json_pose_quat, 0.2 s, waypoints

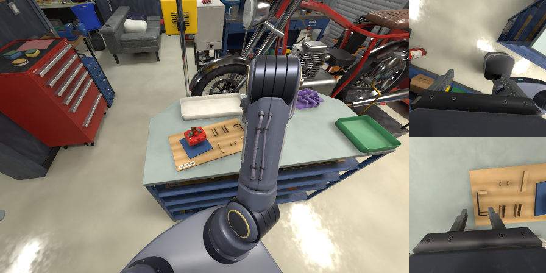R 401 -503 123, 0 1 -100, 18 98 1, 48. L 335 379 286, 0 0 -100, 0 -100 0, 110. Base. Head -30 51. Camera 38 -38 658, 54 -32 -78, -50 -87 0
{"right": {"position": [0.401, -0.503, 0.123], "rotation": [0.002, -0.090, -0.996, -0.005], "gripper": 0.048}, "left": {"position": [0.335, 0.379, 0.286], "rotation": [0.000, 1.000, 0.000, -0.001], "gripper": 0.110}, "base": [0.000, 0.000, 0.000], "head": [-0.525, 0.889]}

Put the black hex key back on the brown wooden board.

{"right": {"position": [0.400, -0.503, 0.150], "rotation": [0.004, -0.090, -0.996, -0.018], "gripper": 0.058}, "base": [0.000, 0.000, -0.001]}
